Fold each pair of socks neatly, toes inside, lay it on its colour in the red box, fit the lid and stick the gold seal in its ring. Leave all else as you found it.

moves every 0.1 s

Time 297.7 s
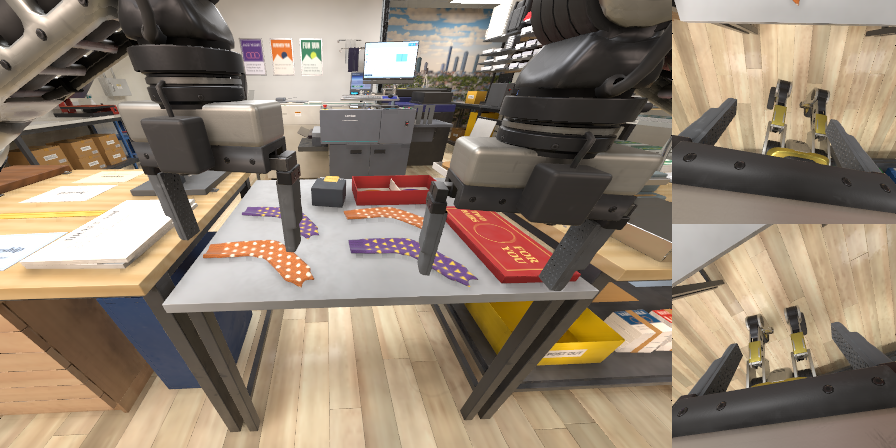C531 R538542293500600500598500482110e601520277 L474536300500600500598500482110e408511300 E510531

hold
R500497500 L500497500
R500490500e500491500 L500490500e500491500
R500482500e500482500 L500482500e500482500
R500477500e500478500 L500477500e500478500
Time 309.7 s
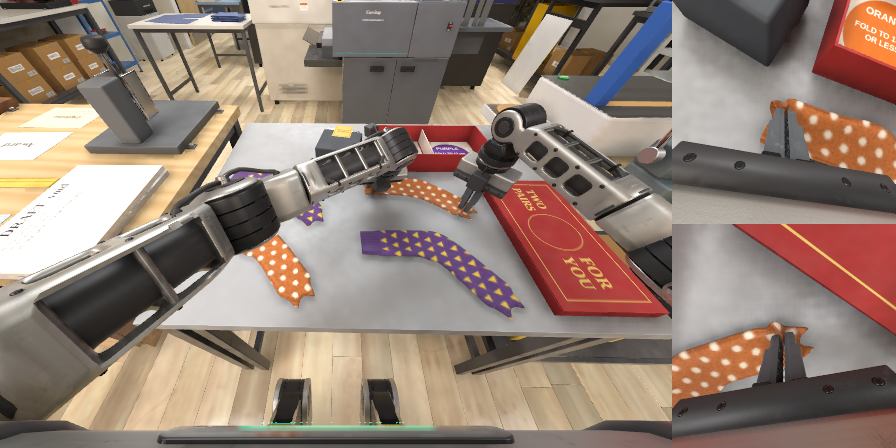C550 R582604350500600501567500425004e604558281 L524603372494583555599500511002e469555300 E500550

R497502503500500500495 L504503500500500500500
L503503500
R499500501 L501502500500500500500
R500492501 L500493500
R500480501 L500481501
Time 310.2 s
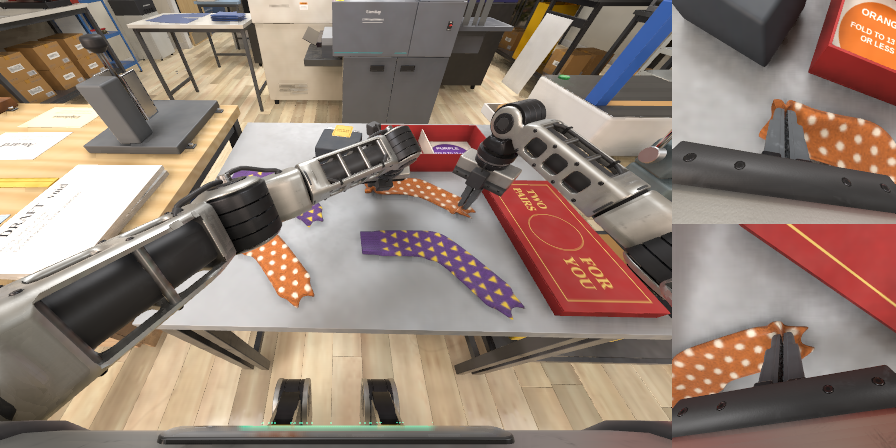C550 R581601350500600501567500425002e604558282 L525600372494583556599500511002e469554300 E500550

R500466502 L501466502
R501458502e501480509 L501458502
R501455502e504472508 L501456502
R501459502e505469507 L501459502
R501475501e503479505 L501474501
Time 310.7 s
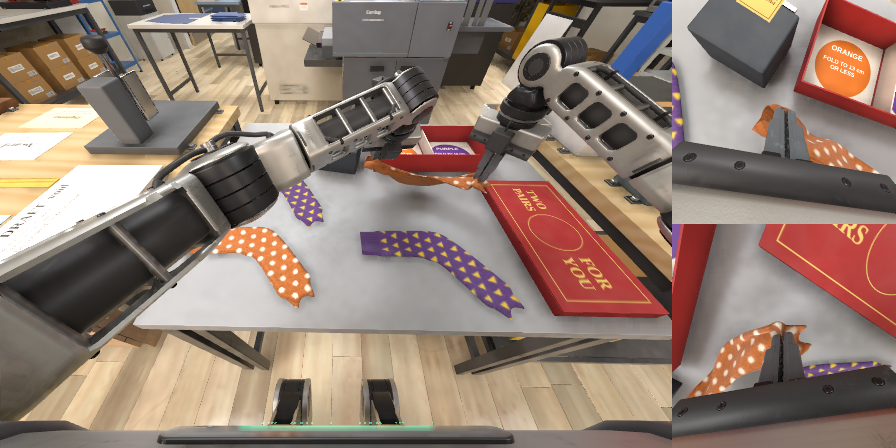C550 R582580351500600501567501425002e605547286 L526579373494583556599500511002e469545303 E500550

R500492501
L500500501
R500500500
hold
hold
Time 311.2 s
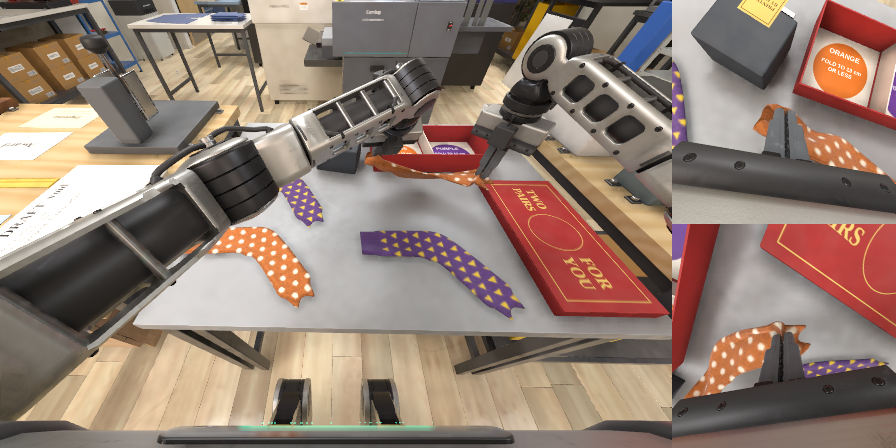C550 R582579351500600501567501425002e606545286 L526578373494583556599500511002e470543303 E500550

hold
hold
hold
hold
hold
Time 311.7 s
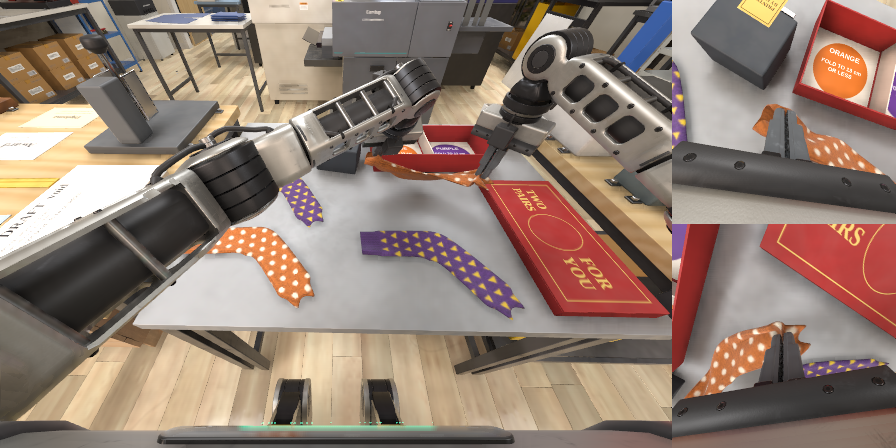C550 R582579351500600501567501425002e606545286 L526578373494583556599500511002e470543303 E500550

hold
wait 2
R479500492500501500500e502495499 L480500492
R458499483501501499500e502492500 L460500483499501500500
R447498478501501498500e498494503 L448500479
R447499477501501499500e493493508 L448500478499501500500
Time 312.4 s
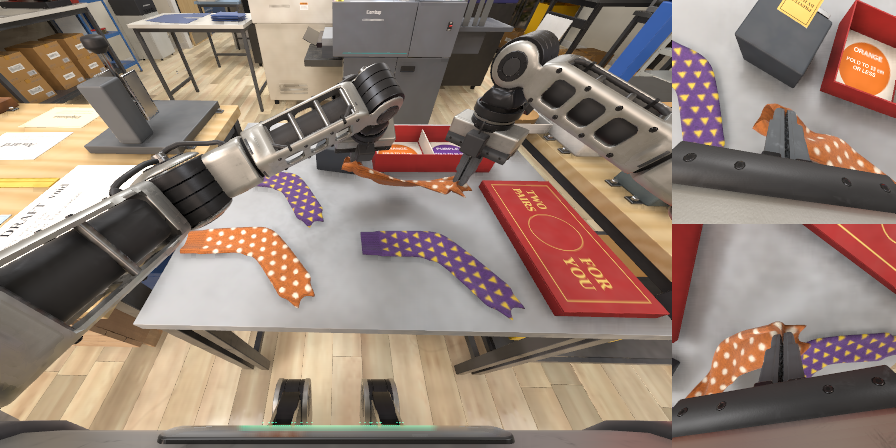C550 R564579344502600502566500424002e606542287 L509578366495583555600500510002e452550306 E500550

R447500477501501499500e489494511 L449501478498501500500e443512497
R445500477501502499500e484492515 L448501478
R445500476e480492517 L447501478498501500500
R446499476501501499500e475490519 L447500478
R446499477501501499500e471488520 L447500478
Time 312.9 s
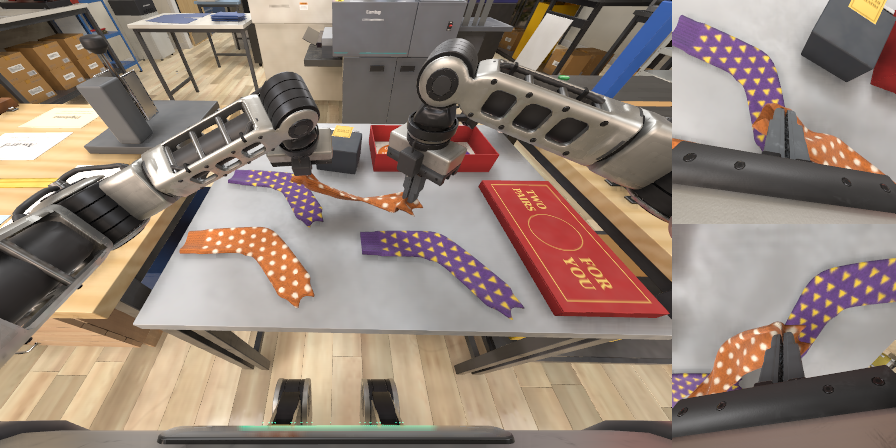C550 R534579331505600505564500423002e596538295 L481578354496584554600499508002e422555301 E500550

R446499478501501499500e467487520 L448500478498501501500
R446500477501502499500e460489520 L448501477
R446499477501502499500e456493518 L448501477498501500500
R446499477501501499500 L447500478
R446499477501501499500e451486513 L447500478499501500500
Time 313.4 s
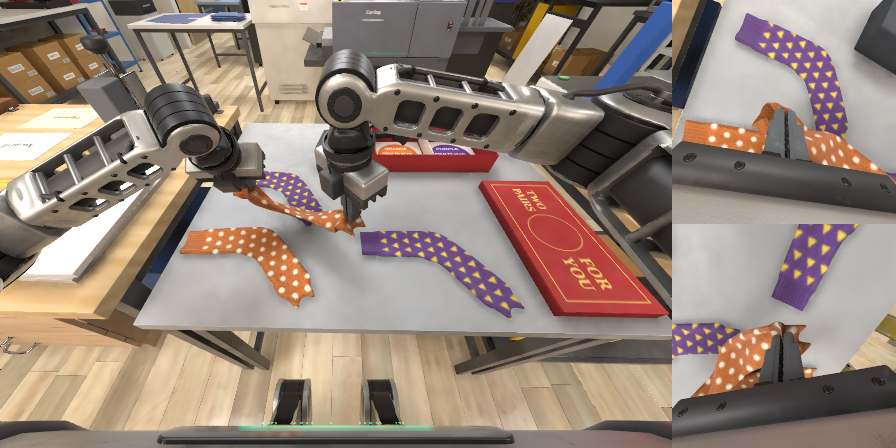C550 R504579319508599506562500421002e574533305 L452578342497585552600500506002e395555285 E500550

R447500477501501498500e448486509 L448501477
R448500478502501498500e446495505 L450501478498501500500
R456509481e455502501 L460509482
R469519486501501500500 L472519485
R482525489 L484525487
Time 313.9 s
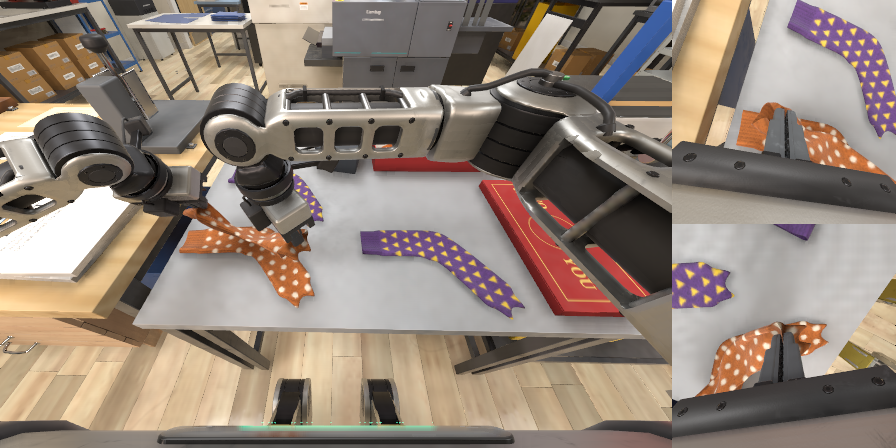C550 R481584309511599508560500420002e548530307 L430584332498586550600500505002e377547261 E500550

R490527489 L491526488
R494526487 L494526488
R495523486 L494523487
R495520486 L493520487
R495518486500500500516 L493519487500500500516
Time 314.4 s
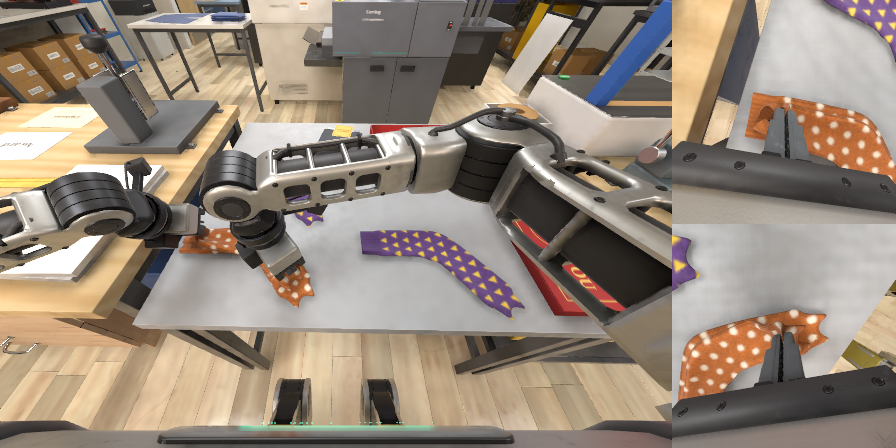C550 R478597302511599508560500420002e544538306 L426597325498586550600500505003e373545252 E500550

R498512489 L492513491
R503505491500500500523 L491504496500500500520
R506500493 L491500499
R506499494 L491499500499500500500
R505488496499500501500 L492488502495500500500
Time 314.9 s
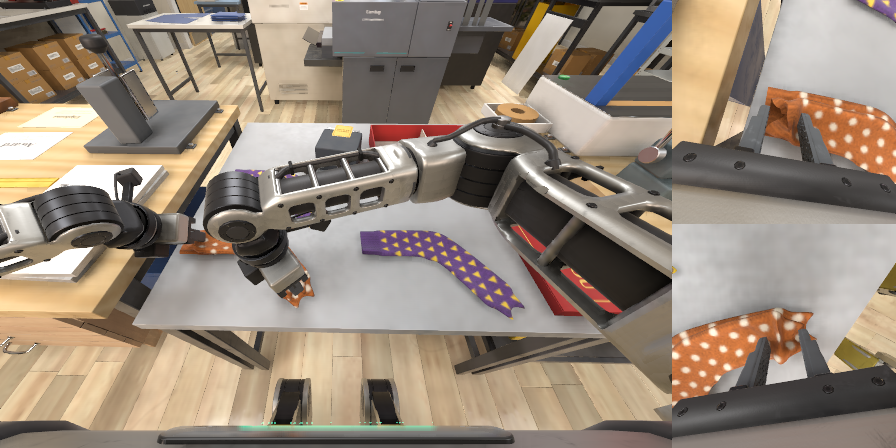C550 R479598297511599508560500420036e544540306 L422598324498587549600500505036e371541247 E500550

R504474499498500503500 L496475504489500500500
R504474512497502503500 L502474517488502500500
R504484527497503503497 L506483533491503499496
R504494539498504502500e512495501 L508493547495504499500
R504500544499505502500e508495501 L510500554497505500500
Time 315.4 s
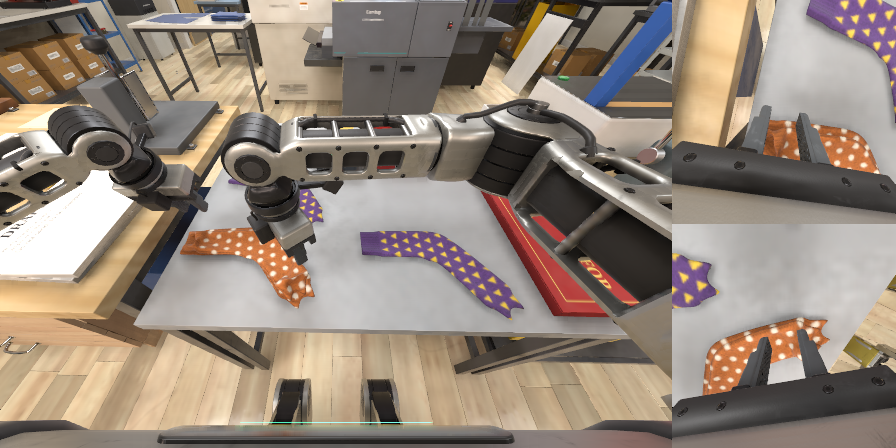C550 R482590310506600504556500417033e550537307 L424590340501594535600499500032e378549263 E500550

R504504545499506502500 L510503556498505501500
R504504546499506503495 L510504557499505501496e531508544
R504503547499505503500 L510502558500505501500
R505504546499505502500 L510502557500505501500
R504504543499505502500 L510503554500505500500
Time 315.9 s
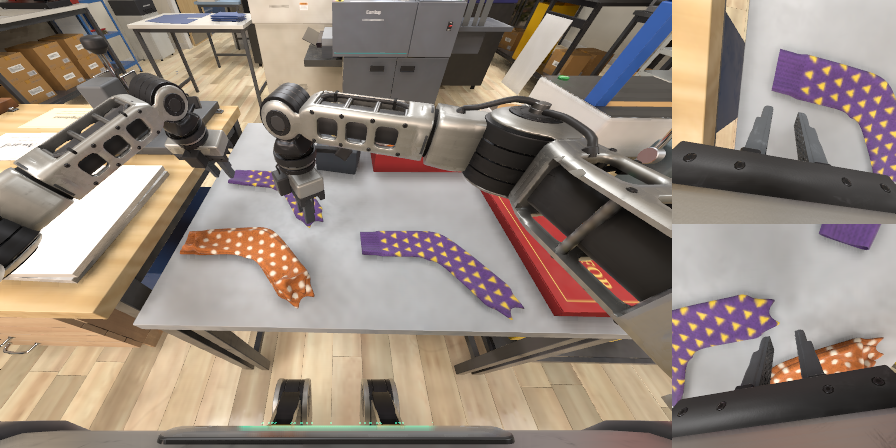C550 R484591335502600500547499411028e551537307 L430591371504595531599499490028e396552287 E500550

R503503541500505502500 L509503551500505500500
R502502531500504502500 L506502539500504501500
R501501515500502501497 L502501519501501501497
R499500503501500500497 L499501505502500501497
R499499500501500500500 L498501501
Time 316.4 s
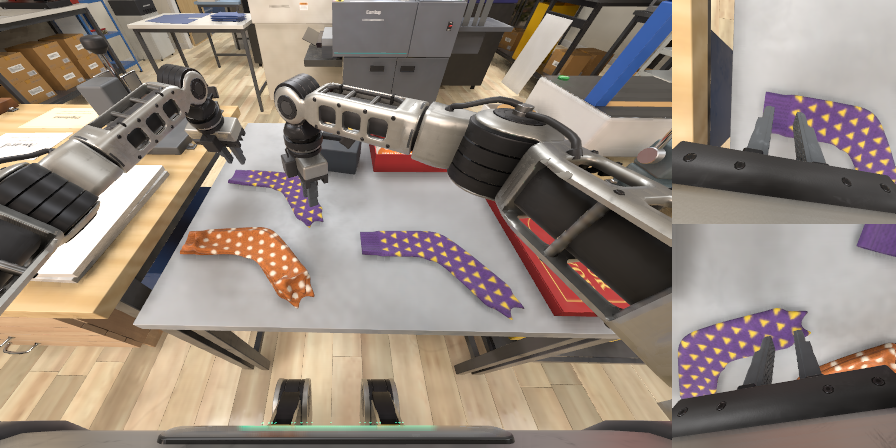C550 R485592346500600500543500410025e546537307 L433591384505595531599500485025e411549298 E500550

hold
R500500500
hold
hold
hold
R499517501500498500500 L500517500499500500500
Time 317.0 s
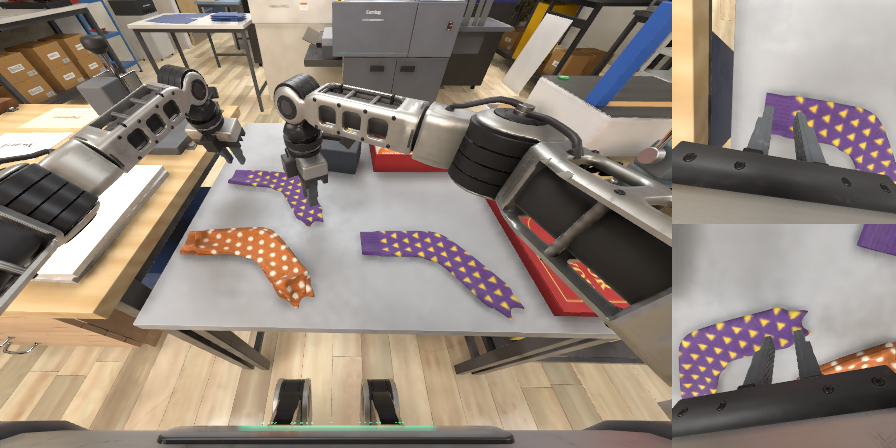C550 R485592346500600500542500409025e546537307 L432592384505595531599500485025e411549298 E500550

R498532503500497499500 L500532501499501500500
R499532502 L500532501
R500521500500499500500 L500520500
R500510500e500503499 L500509500
R500503500500500500493e500498500 L500504500500500500492
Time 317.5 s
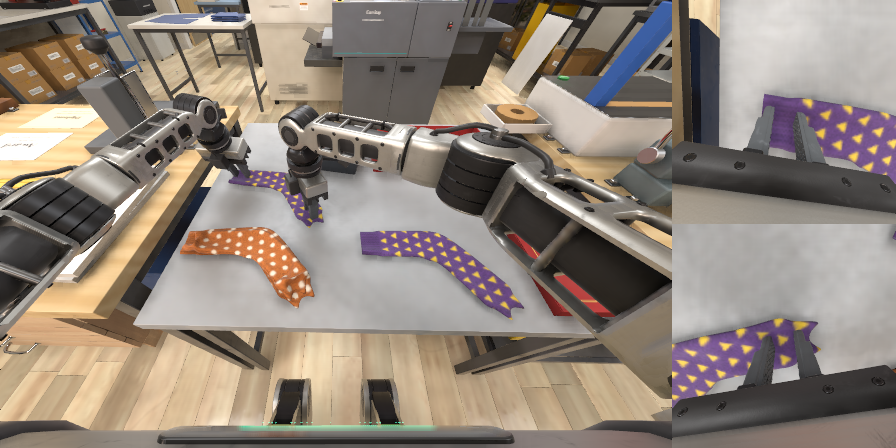C550 R485604347500600500545500411025e544543306 L432603384505595531599500484025e413554298 E500550

R499503502 L502503500
R499503503500500500491 L504503499499500500492
R498503504 L505503499
R498503504499500500495 L504503499500500500495
R498503504 L504503499
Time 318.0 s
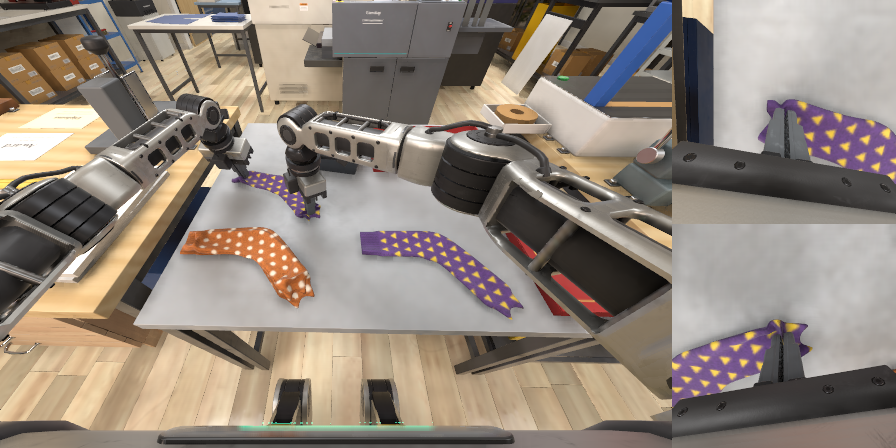C550 R484604348500600500545500411002e542543306 L434604384505595531599500484003e413554298 E500550

R498503504 L504503499
L503503500
R500501501 L501501500
R500492501500500500490 L500492500
R500480501 L500480501
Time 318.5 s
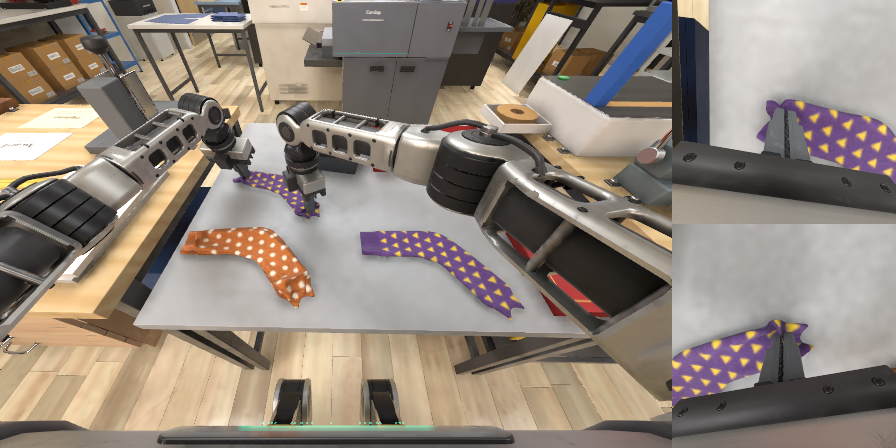C550 R483603349500600500545500411002e540542305 L435602384505595530599500484003e413554297 E500550

R501466501 L501466501
R502458502 L501458501
R502456502 L501455502e499476507
R501459502e500476501 L502459503
R501475501 L501475501
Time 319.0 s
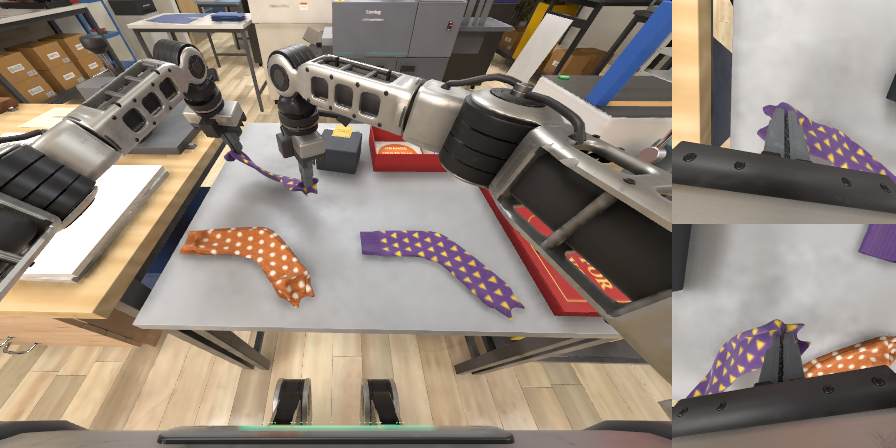C550 R484582350500600500545500411002e542531307 L436581385505595531599500484003e412543300 E500550

R500492500 L501492500
hold
hold
R500500500
L500500500
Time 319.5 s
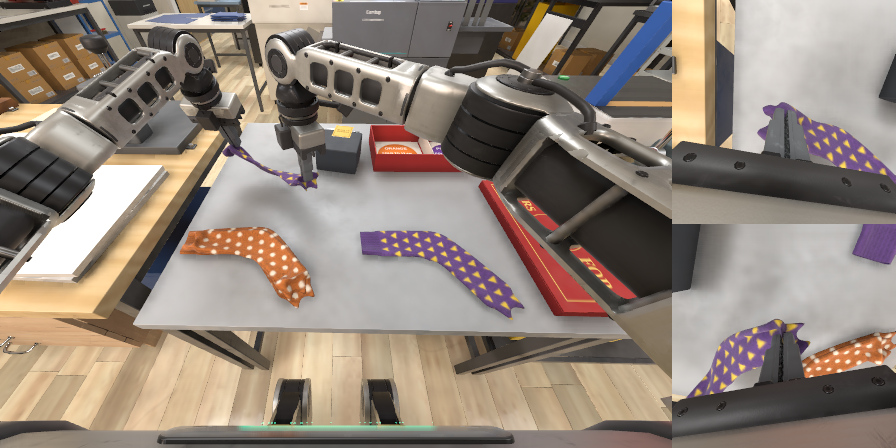C550 R484580350500600500545499411002e542529307 L436579385505595530599500484003e413542301 E500550

hold
hold
hold
hold
hold
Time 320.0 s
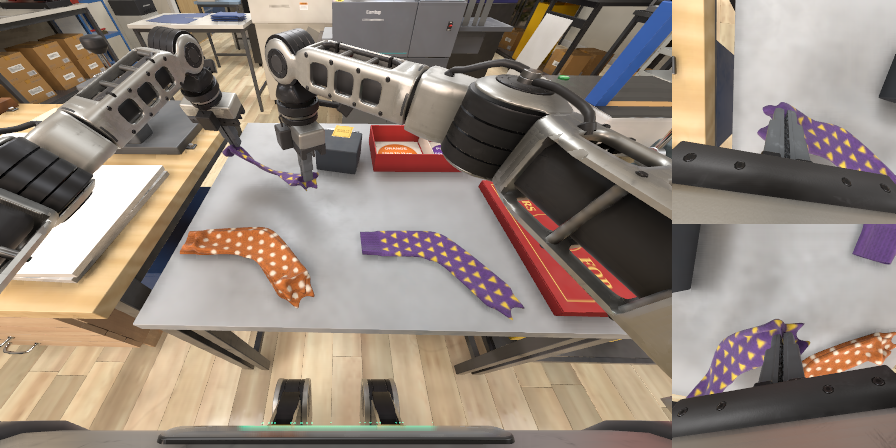C550 R484580350500600500545499411002e542529307 L436579385505595530599500484003e413542301 E500550

hold
hold
R520500491 L519500490
R540499481501499499500 L539500479501499500500
R551499477501498499500 L550499473502498500500
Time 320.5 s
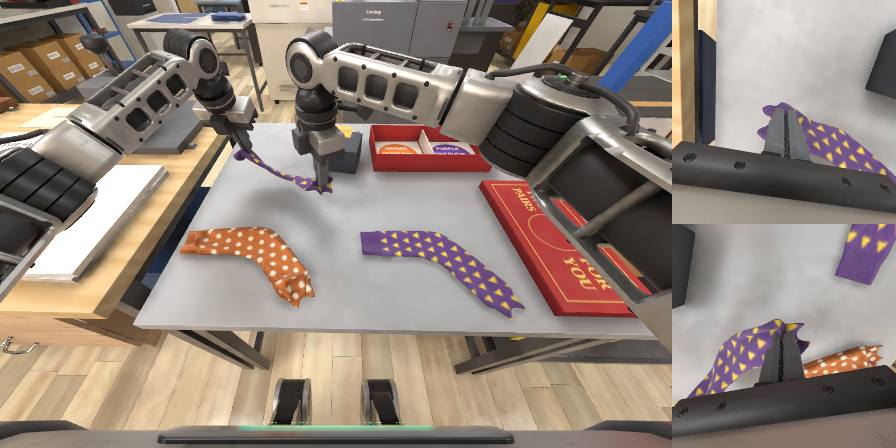C550 R495579345501600501546501411002e553531308 L447579379504595532599501485003e412545300 E500550

R552499475500498499500e560500496 L550499472502498499500
R552500475500498499500 L550501472502498499500
R553499475 L552501471502498499500
R553499475500499498500 L551499472502498500500
R552500475500498498500 L551500472501498500500e521503507
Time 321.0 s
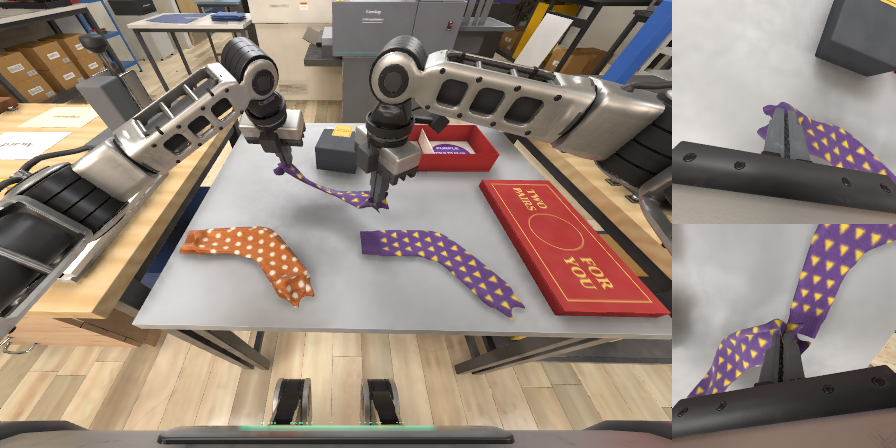C550 R523578331503600503549501413002e585531301 L475578363504593536599500489003e418551301 E500550

R552500475500498498500 L551500472502498499500
R553499475500498499500 L550500472
R553499475500498499500 L550500472502498500500
R553500475500498498500 L551499473502498500500
R552500475500498498500 L551500472502498500500
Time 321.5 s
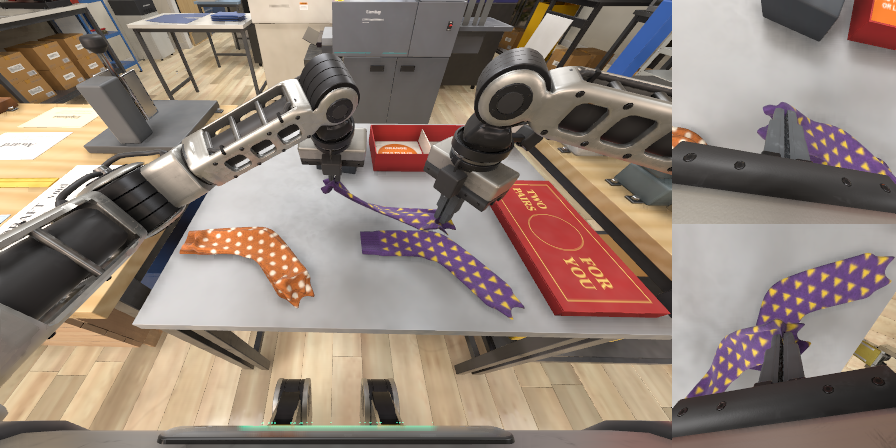C550 R552578317505600504552501415002e610532283 L502578347503592540600500493003e434553304 E500550

R552499475500498499500e537494451 L550500472502498499500
R552499475500498499500 L550500472502498499490
R550501475500498499500 L550501473502499499500e540490501
R539510480 L539509477502499500500e530490500
R524519485500499499500 L524519482e518503496
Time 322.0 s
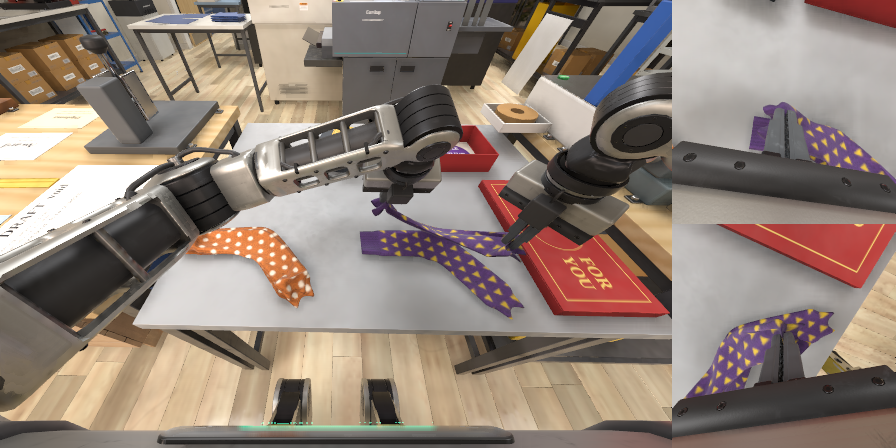C550 R576581305505600505555501416002e626530256 L527581333502590544600500496002e455551305 E500550

R508525488 L510526487e506512495
R498527489 L500528488
R494525489 L493526488
R493522487 L492522488
R493520487 L492520488
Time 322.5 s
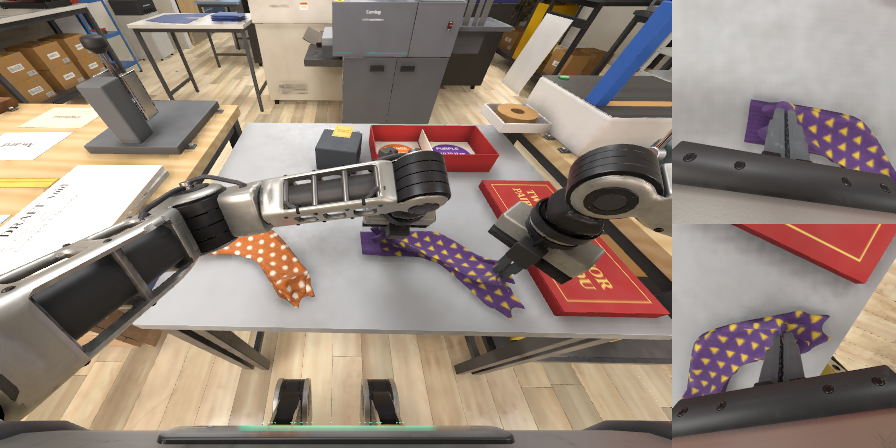C550 R575595298506600505555501417002e627533250 L526595326502590544600499496002e454559302 E500550

R494518487500500500516 L492519488500500500516
R498512488 L491512492
R503504491500500500518 L491504497500499500531
R505500492 L491501499
R505499493 L491499501
